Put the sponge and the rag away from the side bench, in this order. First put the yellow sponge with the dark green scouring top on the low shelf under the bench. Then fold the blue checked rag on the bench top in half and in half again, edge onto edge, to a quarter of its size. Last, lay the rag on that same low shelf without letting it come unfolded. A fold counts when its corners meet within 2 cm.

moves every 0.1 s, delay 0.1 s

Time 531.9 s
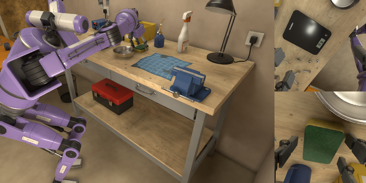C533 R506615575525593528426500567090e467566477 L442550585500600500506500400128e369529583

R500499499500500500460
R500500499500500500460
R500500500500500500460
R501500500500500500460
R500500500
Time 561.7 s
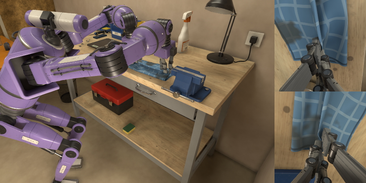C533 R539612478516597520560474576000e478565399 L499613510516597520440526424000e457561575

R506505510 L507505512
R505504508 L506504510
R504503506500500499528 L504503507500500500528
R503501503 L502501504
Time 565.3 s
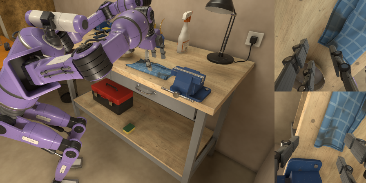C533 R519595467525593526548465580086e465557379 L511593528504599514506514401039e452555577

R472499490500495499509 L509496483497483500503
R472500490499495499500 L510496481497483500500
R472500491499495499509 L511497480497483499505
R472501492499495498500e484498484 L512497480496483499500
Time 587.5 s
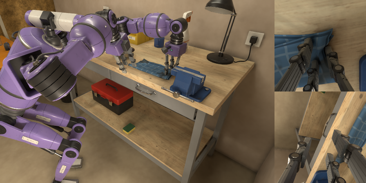C533 R486595453528591530548460578038e444558356 L549618485497600503575505434013e478568523

L500503500500500501494
L500504499500500500495
hold
hold
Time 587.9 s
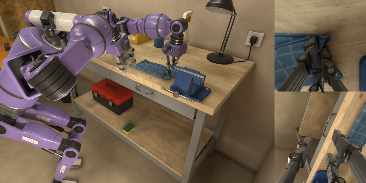C533 R486595453528591530548460578038e444558356 L548618484496600504575505434002e478568523

L501504500
hold
L500504500
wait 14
L500503500
hold
L501504500
hold
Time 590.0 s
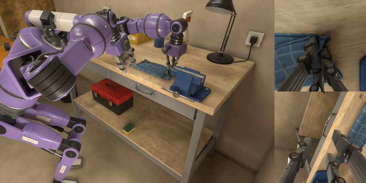C533 R486595453528591530548460578038e444558356 L548618484497600503575505434002e478568524

hold
L500504500
hold
hold
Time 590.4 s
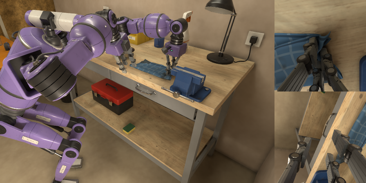C533 R486595453528591530548460578038e444558356 L548618484497600503575505434002e478568523

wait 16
L500500500
hold
hold
hold
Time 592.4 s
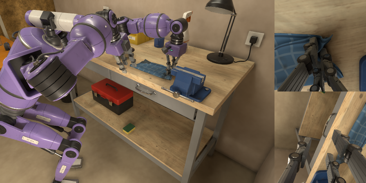C533 R486595453528591530548460578038e444558356 L548618485496600503575505434000e478568523

L500501500
L501501500500500500512
hold
L500501500
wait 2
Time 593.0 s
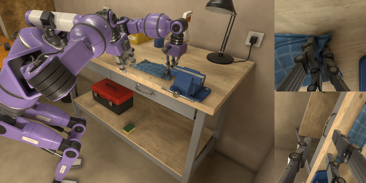C533 R486595453528591530548460578038e444558356 L549618484497600503575505434012e478568523

L500501501500500500488
hold
hold
hold
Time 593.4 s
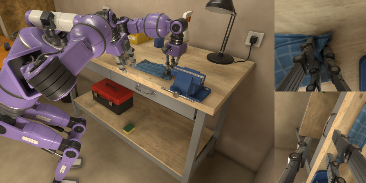C533 R486595453528591530548460578038e444558356 L549618485497600504575505434012e478568523

hold
hold
hold
hold
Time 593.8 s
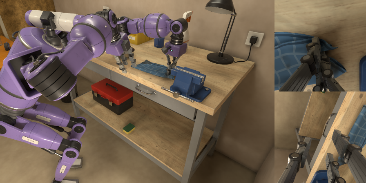C533 R486595453528591530548460578038e444558356 L549618485497600503575505434000e478568524

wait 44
L499496500
L498491501499500499500
L497483502498500498500
L495477505497500498500
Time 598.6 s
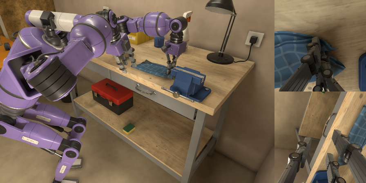C533 R486595453528591530548460578038e444558356 L548615485498600503575504434000e478567525

L491474507498500498500
L488474510499500499500
L489478510
L492484508
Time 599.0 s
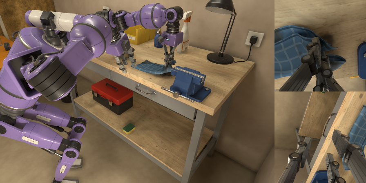C533 R486595453528591530548460578038e444558356 L544604488501600500575500434000e475562533

L495492504
hold
hold
hold
hold
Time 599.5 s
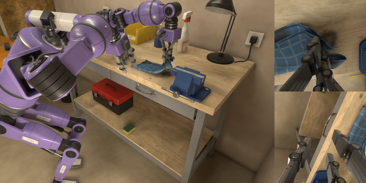C533 R486595453528591530548460578038e444558356 L542601490500600500575500434000e474560536

R508501501503501499496 L496499504
R516503502507503497490 L491497508e495495515
R524504502509505496500 L487496512e493493521
R530504503511506495483 L484495514
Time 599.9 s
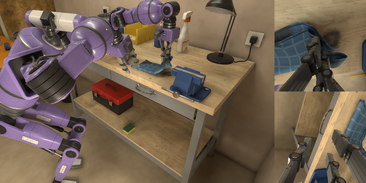C533 R491596454531588535549454574038e443560355 L540600492500600500575500434000e473559539

R532505503512506494500 L483495516
R532505503512506493479 L483496516
R527503502511505494500 L486495512
R519502502508504496500 L489496509
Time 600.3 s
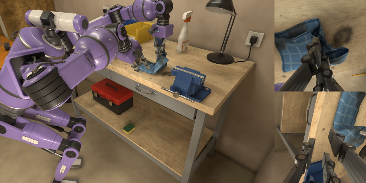C533 R505598455542578546550438560018e442563353 L532598499501600500575500434000e469557550

R510501501504502497500 L494498505
hold
hold
hold
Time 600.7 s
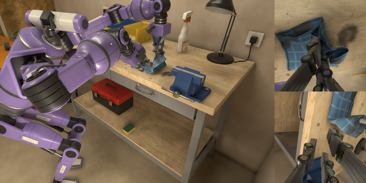C533 R509599456545574549550433555017e441565352 L530597501500600500575500434000e468557554

hold
hold
L497502502497500497500
L494504505494500493500
L491505510491500490500
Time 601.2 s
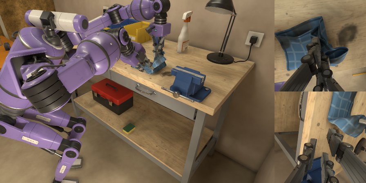C533 R509599455545574549550433555017e441565352 L530598501502600498575498434000e467557556

L490506511489500488500
L489508510488500487500
L489510510488500487500
L490511510488500487500
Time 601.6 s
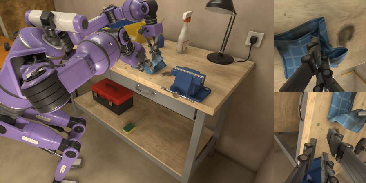C533 R509599455545574549550433555017e441565352 L525601505520597484572474436000e457561575

L490512509488500488500
L491511507490500490500
L494507505492501493500e476504520
L497504503496501496500
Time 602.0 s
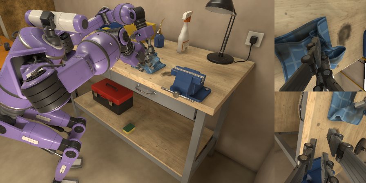C533 R509598456545574549550433555017e441565352 L521605509537587468566451442000e443567590

hold
hold
hold
hold
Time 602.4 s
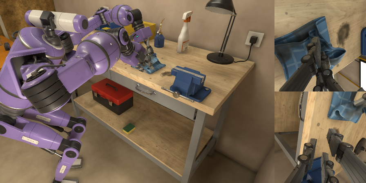C533 R509599455545574549550433555017e441565352 L520606509540585465563447444000e440567593

R496500504500500500497 L498503502
R492500508501500500492 L496506504
R487500512 L494508506
R484500514500500500489 L493509507
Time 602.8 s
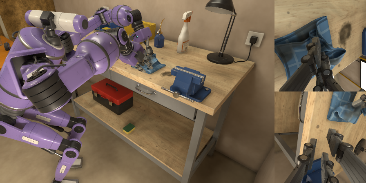C533 R507599457545574550550433555017e441565352 L519608510540585465563447444000e439567594

R481500517 L493510506
R481500518500500501495e507493507 L495510505
R484500515 L496508504
R488500511500500500500 L497506503
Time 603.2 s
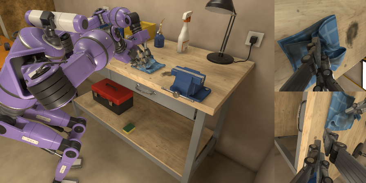C533 R499599464545574550550433555000e444563354 L517612513540585465563447444000e435569596

R494500506
L499501500
hold
hold
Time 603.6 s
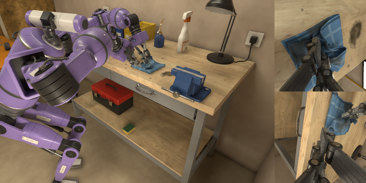C533 R496598467545574550550433555000e446562356 L516613514540585465563447444000e434569597

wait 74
L501500500500500500518
L502499499
L502498498500500500533
L503497497
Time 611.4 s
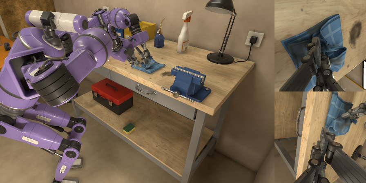C533 R496598467545574550550433555000e446562356 L516613513540585465563447444000e435569597

L503496497
hold
L501499499
hold
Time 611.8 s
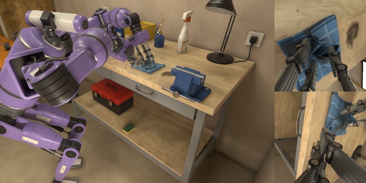C533 R496598467545574550550433555000e446562356 L517612512540585465563447444033e436569596

L500500500
hold
hold
hold
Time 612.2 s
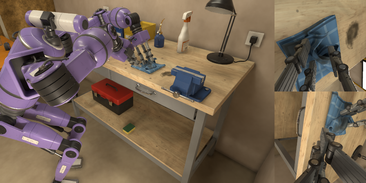C533 R496598467545574550550433555000e446562356 L517612512540585465563447444033e436569596

hold
hold
hold
hold
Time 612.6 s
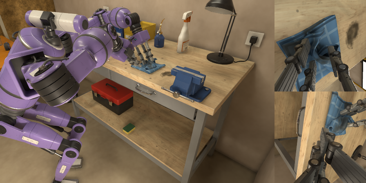C533 R496598467545574550550433555000e446562356 L517612512540585465563447444033e436569596

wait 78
L500500500502500503503
L501500500505500506507
L502500499508499509500
L502501499511499512511
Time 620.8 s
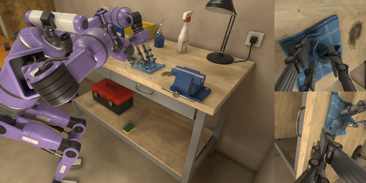C533 R496598467545574550550433555000e446562356 L517612512534589469566454441033e439568594

L502502500512500513500
L502502500511500513503
L501503500511500513500e524490473
L500504500512500512500
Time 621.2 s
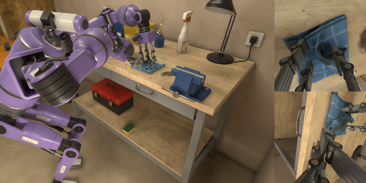C533 R496598467545574550550433555000e446562356 L518613512516598485574478436047e450566584

L500503501512500512500
L498503503511500512500
L496501505508500509500
L494500507506500506500
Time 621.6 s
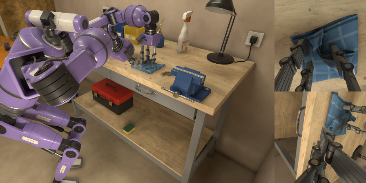C533 R496599467545574550550433555000e446562356 L518614513497600502575503434047e460563572

L492499508504500503500
L492500507502500502500
L493500507501500502500
L494500507501500501500
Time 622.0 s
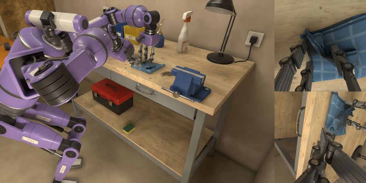C533 R496598467545574550550433555000e446562356 L514614516492600506575510434047e460563571

L493500508501500501500
L493500508
L494500506
L496500504
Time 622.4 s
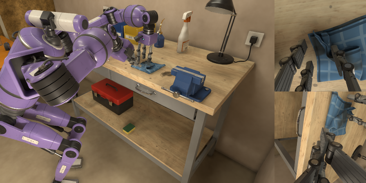C533 R496598467545574550550433555000e446562356 L511614520491599507575511434047e458563574

L498500502
hold
hold
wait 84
L503500500
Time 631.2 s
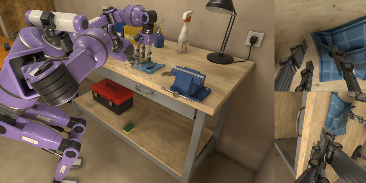C533 R496598467545574550550433555000e446562356 L511614520491599508575512434047e457563575

L507499501
L510499502
L511500504501500500500
L511500506
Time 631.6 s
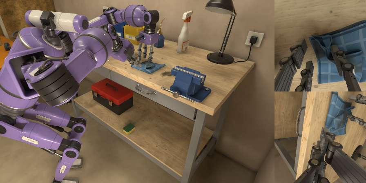C533 R496598467545574550550433555000e446562356 L514614521491599508575512434047e458563574

L509500508500500500500
L502501510
L496501510499500499500
L494501509
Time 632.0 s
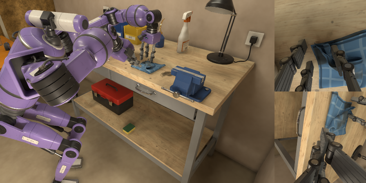C533 R496599467545574550550433555000e446562356 L516614525491599508574512434047e459564574

L493501508499500498500
L493501507498500498500
L492501508498500498500
L492502508497500497500
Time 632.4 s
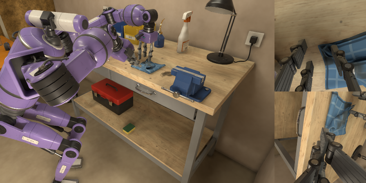C533 R496598467545574550550433555000e446562356 L513614528494600505575508434047e454564579

L493501507497500497500
L494501506498500498500
L496502504498500498500
L498503502
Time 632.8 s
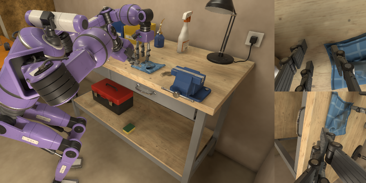C533 R496598467545574550550433555000e446562356 L510615531498600502575502434047e449565585

L499504502e498498501
L500503500
hold
L500500500
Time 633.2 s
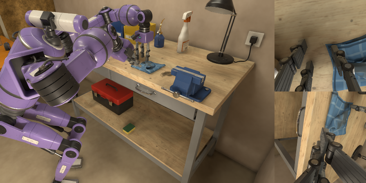C533 R496598467545574550550433555000e446562356 L510616532499600501575501434047e447565586

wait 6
L500499500
L500495500
L500489500
L500479499
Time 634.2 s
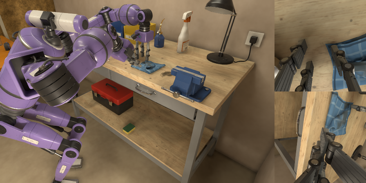C533 R496598467545574550550433555000e446562356 L510615532499600501575502434047e447565586

L500471499
L501469499
L503472498
L504480497
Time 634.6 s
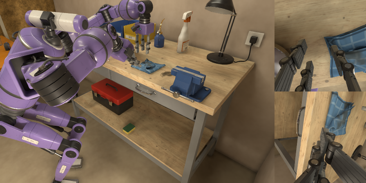C533 R496598467545574550550433555000e446562356 L510602531499600501575501434047e448561584

L503487497
L502494498
hold
hold
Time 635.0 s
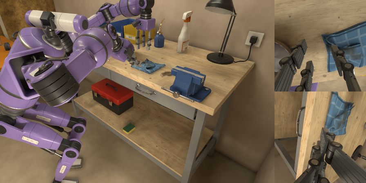C533 R496598467545574550550433555000e446562356 L511597530499600501575502434047e450559582

hold
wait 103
R502500493 L502501495501496502505e504496494
R505500486 L505502490502491503512
R508501478 L508503483502487505500
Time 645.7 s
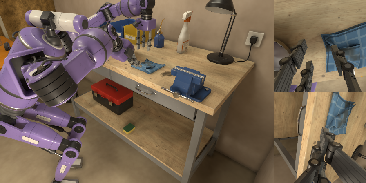C533 R497598465545574550550433555000e445562355 L512598529497600502578504437047e451558580

R510501475 L509505480502485506519
R509500478 L510505478503484506500
R506500483 L510505478503484506519
R503500491 L510505479503484506500e516495472
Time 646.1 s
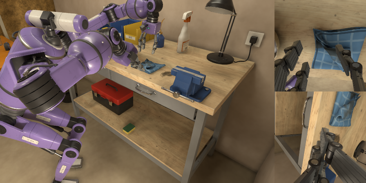C533 R500599456545574550550433555000e437564350 L516600520487599504589513457068e459558571

L510505479503484507508e513491470
L510504479503483506500e514495470
L510506479503484506505e514502471
R500500500 L509510482502487505500
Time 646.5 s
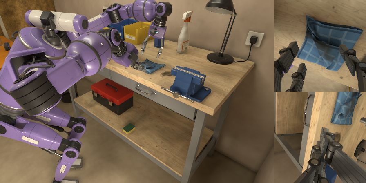C533 R501599454545574550550433555000e436564349 L520602511476597503595525482083e466556557

L507514486501490503500
L504517493501494501500
L501518498
L501516500
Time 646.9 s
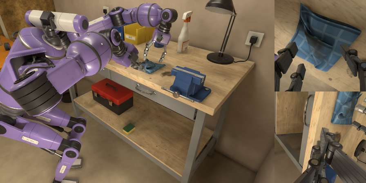C533 R501599454545574550550433555000e436565349 L523608506471596502595529495085e470559549

L501512501
L498506500
L494501500
L491499500
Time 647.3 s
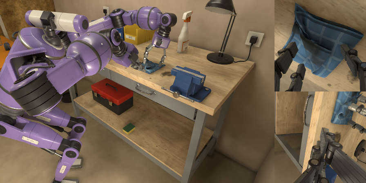C533 R501599454545574550550433555000e435565349 L522613506471596502596529495085e471562551

L489499501
L488500501
L488500501
L488500501e494495509
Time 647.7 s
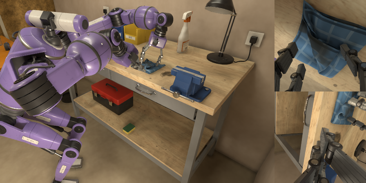C533 R501599454545574550550433555000e436565349 L517613506471596502596529495085e469561555

L488500501
L490499501
L494500501
L497500500
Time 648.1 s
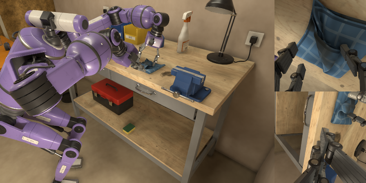C533 R501599454545574550550433555000e436565349 L513612506471596502596529495085e466559559

hold
hold
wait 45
L497500500
L493500500
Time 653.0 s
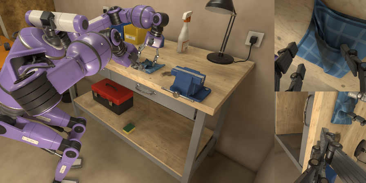C533 R501599454545574550550433555000e436565349 L512612506471596502596529495085e466559560

L489499501
L486498501
L485498500
L485499500500500500493
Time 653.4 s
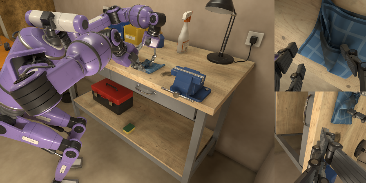C533 R501599454545574550550433555000e436565349 L508612507471596502596529495085e464559563

L485500501499500499500
L484500501499500498486
L484501501500500497500
L485501500500500496478
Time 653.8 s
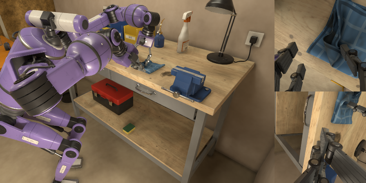C533 R501599454545574550550433555000e435565349 L501612507473596501596527494085e461558568

L485501500499500495500
L485501501499500495489
L486501501500500495500e489495511
L487502500500500495494e489496511
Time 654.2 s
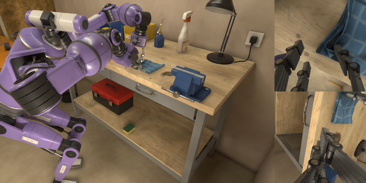C533 R501599454545574550550433555000e435565349 L494613507481598501598519494056e456557574

L489502500499500496500e491498509
L492501501500500497500
L496501501
L499503500
